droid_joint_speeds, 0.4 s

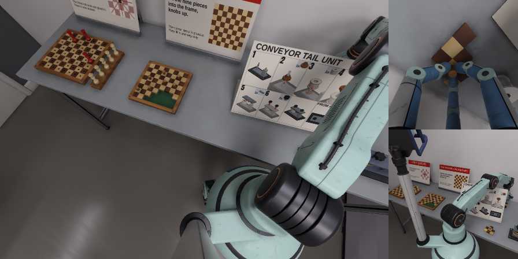R joints 44 68 46 3 63 -125, 488 -481 29, -1 0 -100, 18 98 0, 9, tips 0 -13 146, 10 5 146, -11 7 146. Torso joints 320. Base. Head -5 69. Camera 24 205 695, 36 -3 -93, -9 -100 0

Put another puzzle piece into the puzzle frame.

[0.00, -0.04, 0.00, 0.00, 0.04, 0.00, 1.00, 0.000, 0.000, 0.000, 0.000, 0.000, 0.000, 0.000, 0.000, 0.000, 0.000, 0.000, 0.000, 0.000, 0.00, 0.00]
